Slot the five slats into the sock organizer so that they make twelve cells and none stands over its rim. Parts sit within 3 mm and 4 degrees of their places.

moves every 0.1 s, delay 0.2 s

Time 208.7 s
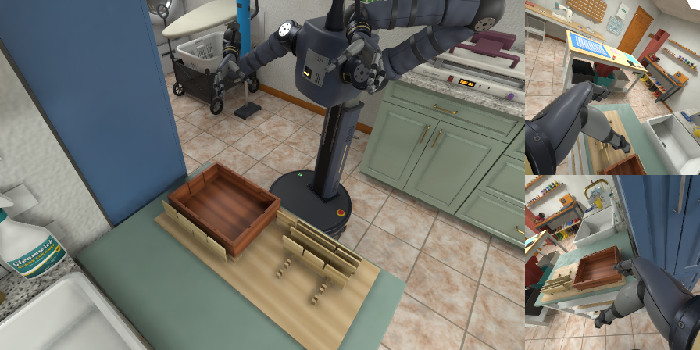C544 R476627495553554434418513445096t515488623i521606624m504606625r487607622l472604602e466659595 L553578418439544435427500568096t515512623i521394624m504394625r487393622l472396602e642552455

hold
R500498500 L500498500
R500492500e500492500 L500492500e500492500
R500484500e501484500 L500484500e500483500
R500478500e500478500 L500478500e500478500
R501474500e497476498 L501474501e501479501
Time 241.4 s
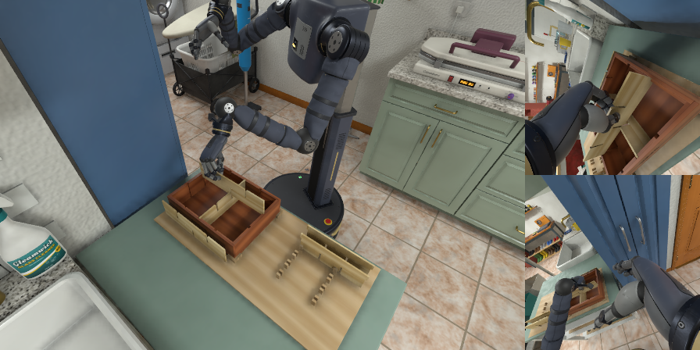C544 R454600515536554423407513466096t515488623i521606624m504606625r487607622l472604602e468632614 L465669421531591471578494563000t518457623i521441624m504444622r490460566l479461560e541658455

hold
hold
L500503501e502500497
L500508501e504500495
L501511500e505501497
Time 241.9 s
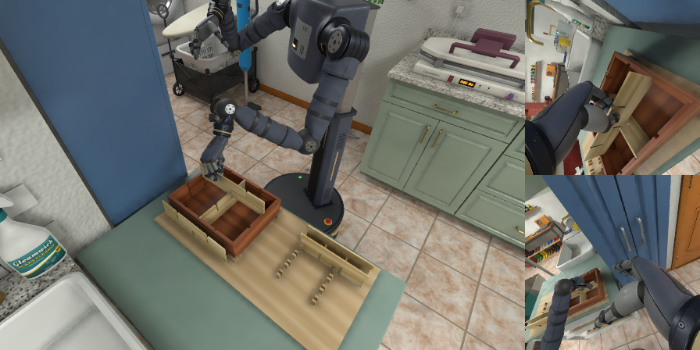C544 R454600515536553423407513466096t515488623i521606624m504606625r487607622l472604602e469632614 L465670421531591471578494563000t518457623i521441624m504444622r490460566l479461560e541658454

L500512500
L500512501
L500513501
L500514500
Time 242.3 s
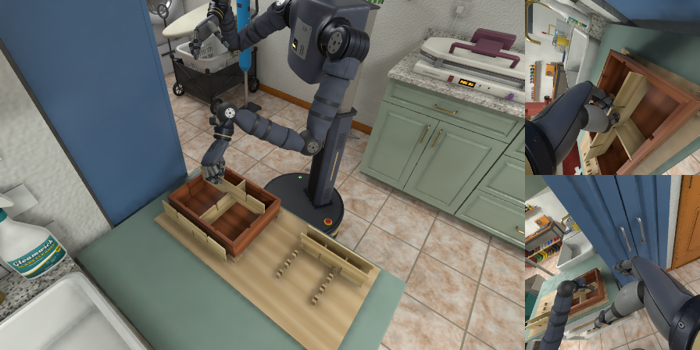C544 R454600515536554423407513466096t515488623i521606624m504606625r487607622l472604602e468632614 L465675421531591471578494563000t518457623i521441624m504444622r490460566l479461560e544659454

L501513499
L500511499e505500497
L500509500e504499494
L500507500e503500496
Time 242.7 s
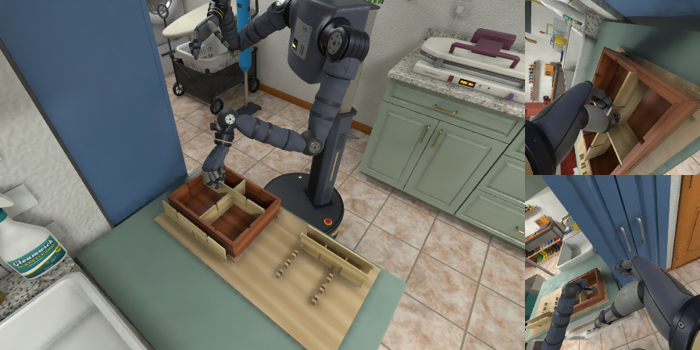C544 R454600515536554423407513466096t515488623i521606624m504606625r487607622l472604602e468632614 L465680422531591471578494563000t518457623i521441624m504444622r490460566l479461560e545659454

L500505500
hold
hold
hold
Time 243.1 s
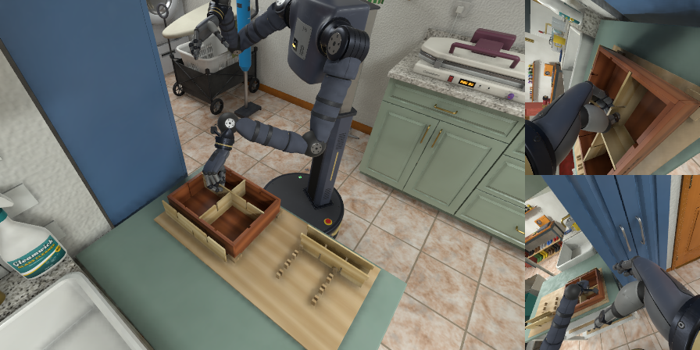C544 R454600515536554423407513466096t515488623i521606624m504606625r487607622l472604602e468632614 L465683421531591471578494563000t518457623i521441624m504444622r490460566l479461560e546659453

Lt501486494i500509497m500506497
Lt500495498i500503499m500502499
Lt500501500i500499500m500499500
L501499500t500502500i500498500m500498500
L501493500t500503500i500497500m500497500
L500485499i500497500m500497500
L500474499501500501500t500502500
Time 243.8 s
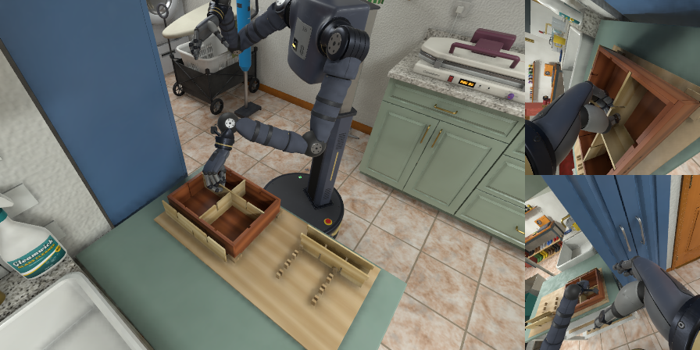C544 R454600515536553423407513466096t515488623i521606624m504606625r487607622l472604602e468632614 L465683422531591471578494563003t518459623i521439624m504442622r490460566l479461560e546659453

L499467497503499502500t499507501i501499501m501498502
L497467489507499506500t498508501i502500501m502498502
L494472479512498509500t498508501m502497502
L493481469514498510500i502500500
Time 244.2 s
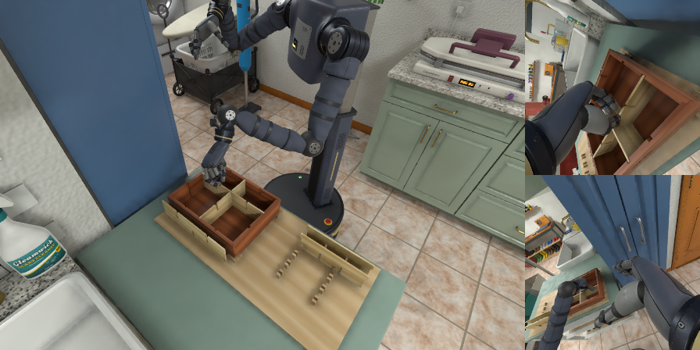C544 R454600515536553423407513466096t515488623i521606624m504606625r487607622l472604602e468632614 L465671421528592474577494563011t517464623i521436625m504439623r490460566l479461560e542657451

L491490464514498511500m501498501
L491496462514498511500
L490498462514498511500t499501500i500499500m500499501
L490500462514498511500
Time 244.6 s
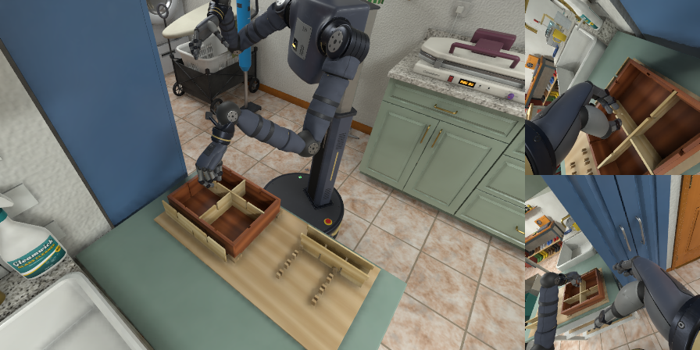C544 R454600515536553423407513466096t515488623i521606624m504606625r487607622l472604602e468632614 L461665408514599495577492564018t516470624i524437625m506437625r490460566l479461560e538654445

L491501462514498511500
L491502462513497511500
L491504462513497511500
L491511464513498511500
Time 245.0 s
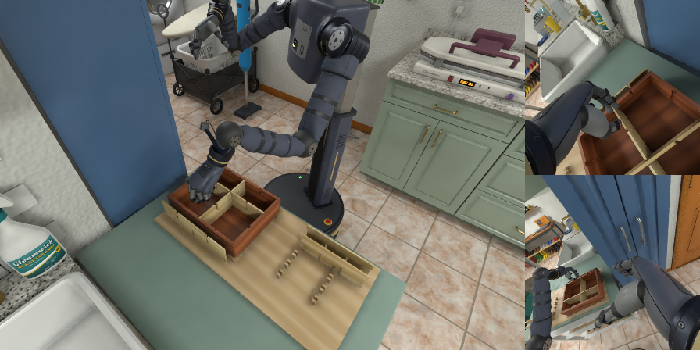C544 R454600515535553423407513466096t515488623i521606624m504606625r487607622l472604602e468632614 L456664394500599514576491564019t515470624i524436625m506436625r490460566l479461560e535650440

L493517468513498511500
L496522478511498509500
L499522488508498506500
L500515496504499503500
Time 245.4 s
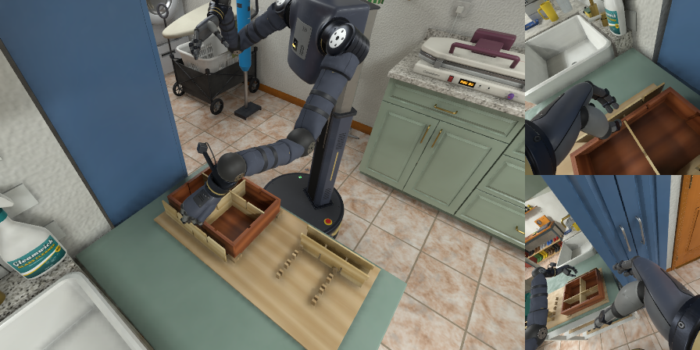C544 R454600515535553423407513466096t515488623i521606624m504606625r487607622l472604602e468632614 L452669380484593534576489565019t515470624i524436625m506436625r490460566l479461560e531643433

L500505499
hold
hold
L499508500t500497500i500503500m500504500
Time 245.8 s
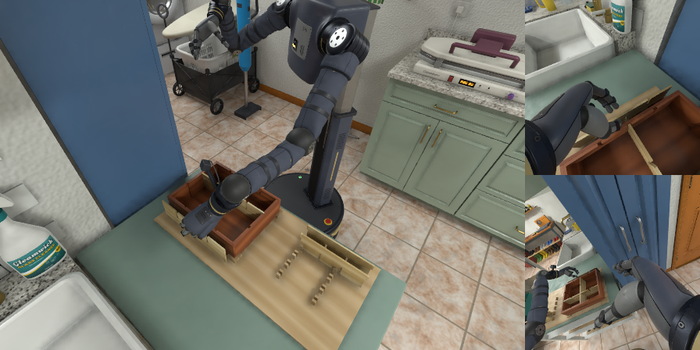C544 R454600515536554423407513466096t515488623i521606624m504606625r487607622l472604602e468632614 L451674376478588541575489565019t515470624i524436625m506436625r490460566l479461560e531641432

L499514500i500501500m500502499r500500499
L499513501t501490498i499504499m500505498r500500498l500500498
L500508500t500499500i500501500m500501500r500500499l499500500
L500506499t501493498i500504499m500504499r500500499l500500499
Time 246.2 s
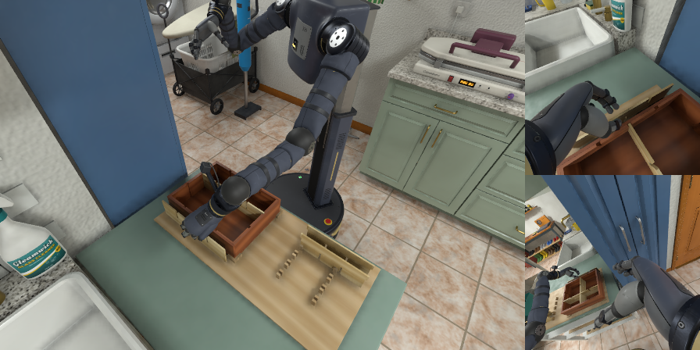C544 R454600515536554423407513466096t515488623i521606624m504606625r487607622l472604602e468632614 L451678376478589541575489565015t515468624i524437625m506438625r490460566l479461559e531641432

L499504498t501487495i499507498m500507497r500500497l500499498
L498504497t500503501i500500501m500499501r500500501l501500501
L497504497t500501501i500499501m500500501r500500501l500500501
L498506498t500499500i500501500m500501500r500499498l500500498
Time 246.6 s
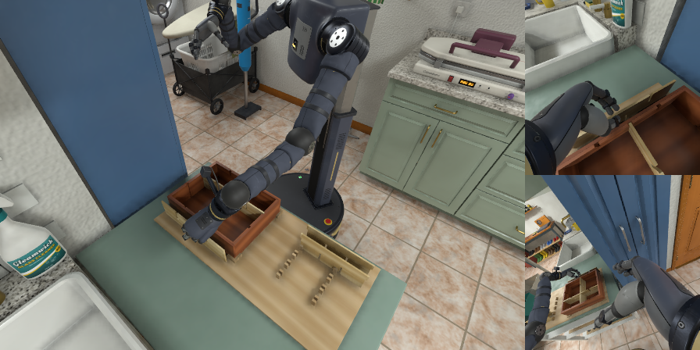C544 R454600515536553423407513466096t515488623i521606624m504606625r487607622l472604602e468632614 L450681376478589541575489565002t516459622i523442624m506443623r490460563l479460557e530641432

L498506498t499504501i501499500m500498500r500500501l500500501
L499505498m500497501
L499504498t499506502r500500502l500500502
L499502498r500500501l500500501
